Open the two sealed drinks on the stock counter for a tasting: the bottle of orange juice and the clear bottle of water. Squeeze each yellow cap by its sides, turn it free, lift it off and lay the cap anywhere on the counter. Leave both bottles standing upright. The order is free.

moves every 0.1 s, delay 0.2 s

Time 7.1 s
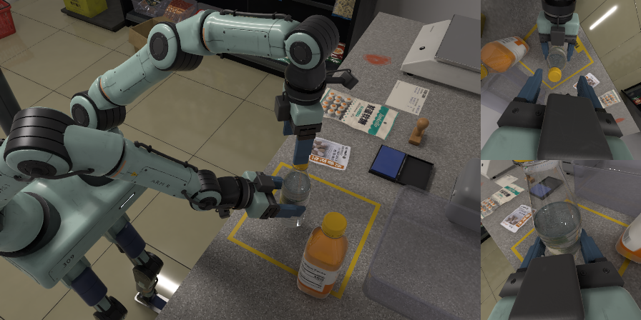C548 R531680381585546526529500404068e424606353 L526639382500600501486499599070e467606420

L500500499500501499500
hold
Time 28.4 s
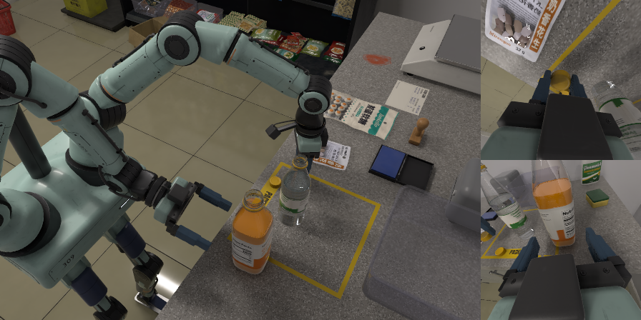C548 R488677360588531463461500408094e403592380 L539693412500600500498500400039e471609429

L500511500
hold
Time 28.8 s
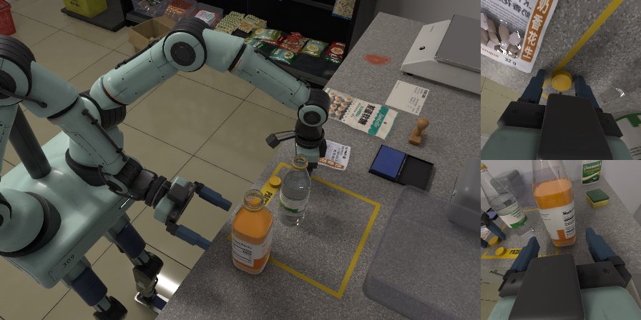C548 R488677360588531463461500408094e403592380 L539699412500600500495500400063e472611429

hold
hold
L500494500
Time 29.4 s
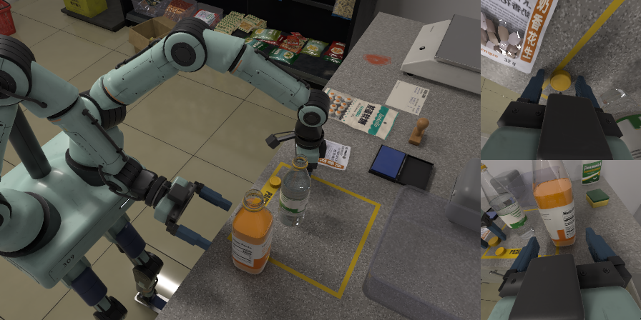C548 R488677360588531463461500408094e403592380 L539698412500600500495500400063e472611429

L506442512
L509436515500500500508
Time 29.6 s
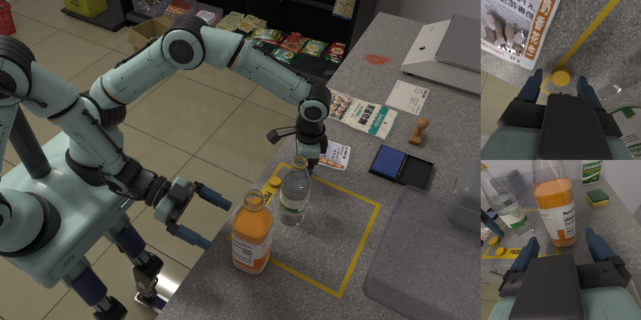C548 R488677360588531463461500408094e403592380 L539693413500600500495500400084e471609429

L509442516
L508453514500500500500
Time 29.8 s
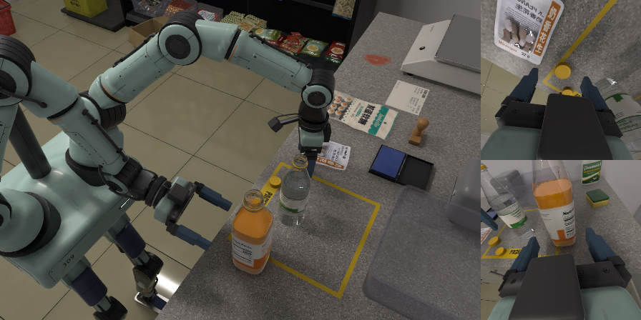C548 R488677360588531463461500408094e403592380 L540684415500600500495500400094e470607430

L505471509
L502485505
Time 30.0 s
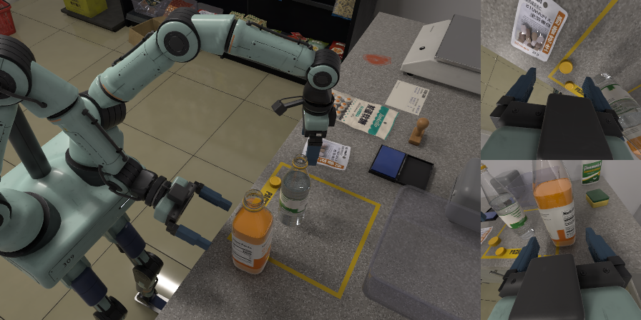C548 R488677360588531463461500408094e403592380 L542674417500600500496500400094e469606432

hold
hold
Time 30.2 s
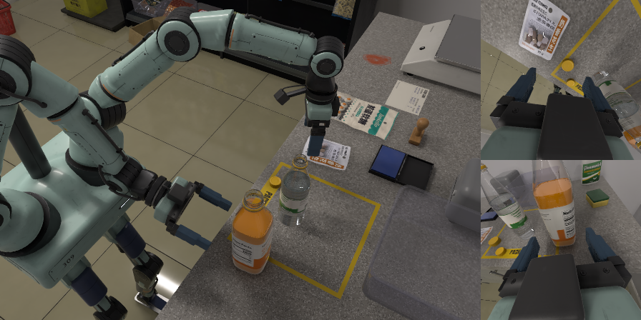C548 R488677360588531463461500408094e403592380 L543669419500600500495500400094e469606432

hold
hold
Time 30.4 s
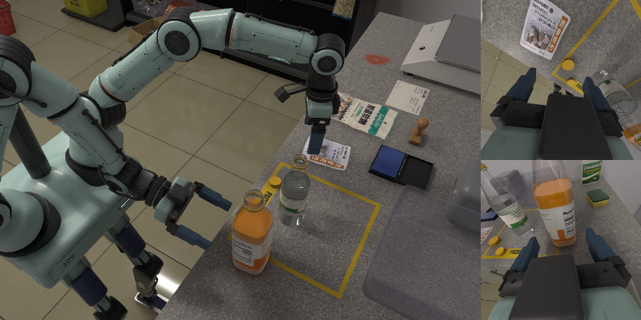C548 R488677360588531463461500408094e403592380 L543669419500600500495500400094e469606432

R495496501501500503500
R490489503502500505500
R481479505504500510500
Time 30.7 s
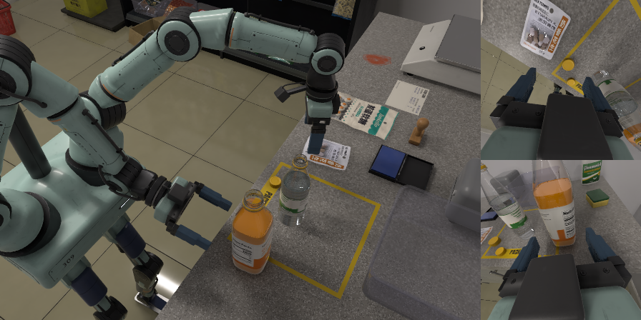C548 R488677360588531463461500408094e403592380 L543669419500600500495500400094e469606432

R474473507505500513500
R474473508506500513500
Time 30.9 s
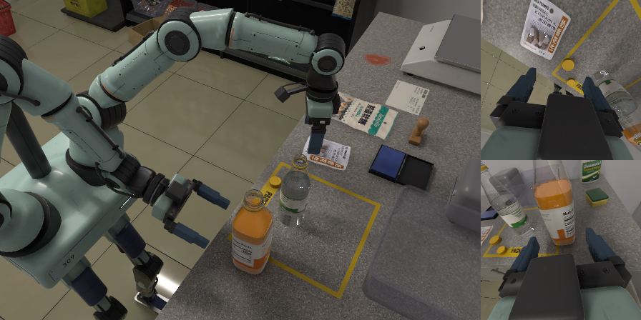C548 R487675361587534464461500408094e401590379 L543669419500600500495500400094e469606432

R478478508505500511500
R486487506504500507500
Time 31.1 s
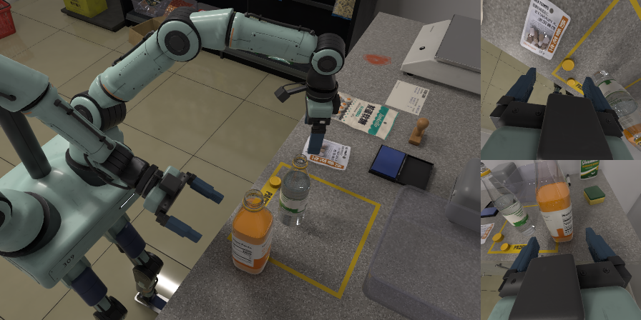C548 R482670361584541464461500408094e393586375 L543669419500600500495500400094e469606432

hold
hold
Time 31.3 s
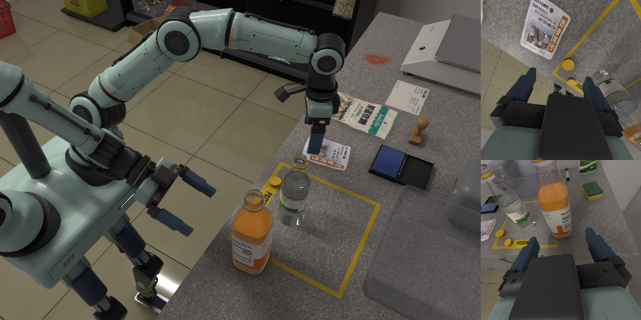C548 R478667363581548466461500408094e383582369 L543669419500600500495500400094e469606432

R500499500
R500499500
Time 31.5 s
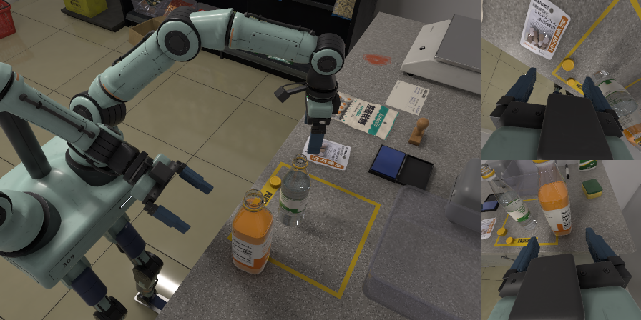C548 R478666363580549466461501408094e382582368 L543669419500600500495500400094e469606432

hold
hold
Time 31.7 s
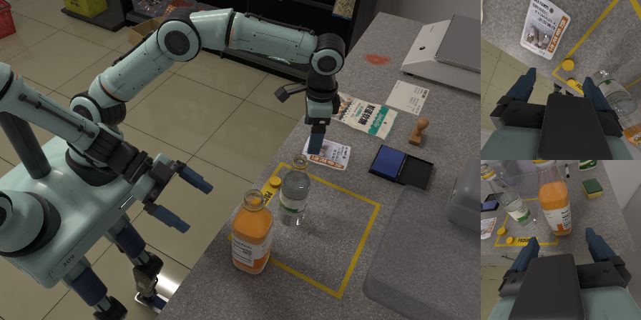C548 R478666363580549466461501408094e382582368 L543669419500600500495500400094e469606432

hold
hold
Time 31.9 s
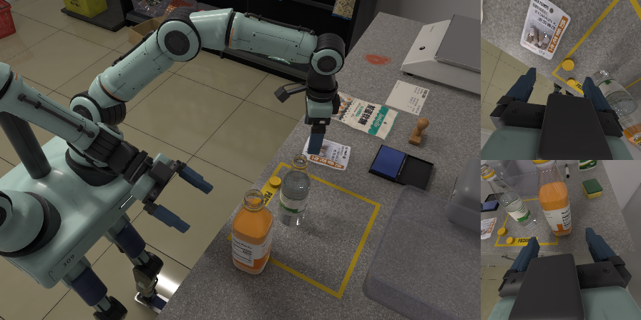C548 R478666363580549466461501408094e382582368 L543669419500600500495500400094e469606432

hold
hold
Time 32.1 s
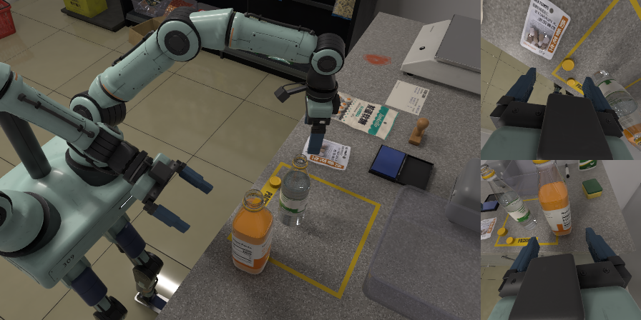C548 R478666363580549466461501408094e382582368 L543669419500600500495500400094e469606432

hold
hold
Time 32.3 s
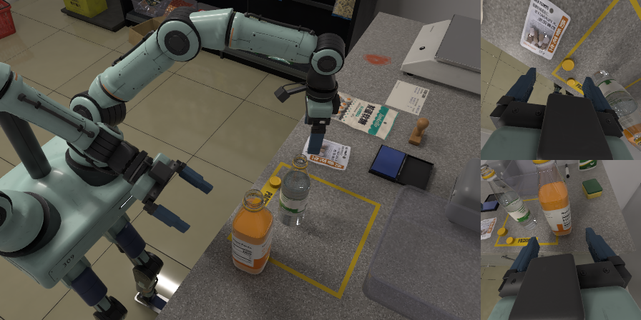C548 R478666363580549466461501408094e382582368 L543669419500600500495500400094e469606432

hold
hold
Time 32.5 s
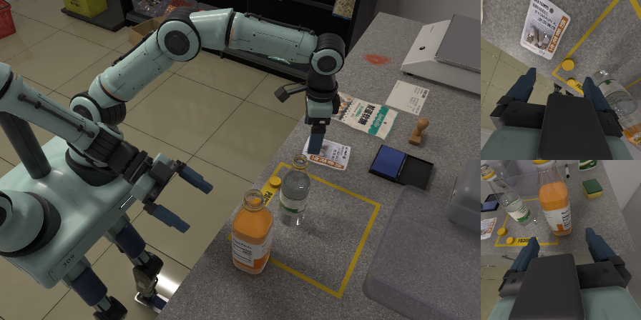C548 R478666363580549466461501408094e382582368 L543669419500600500495500400094e469606432

done
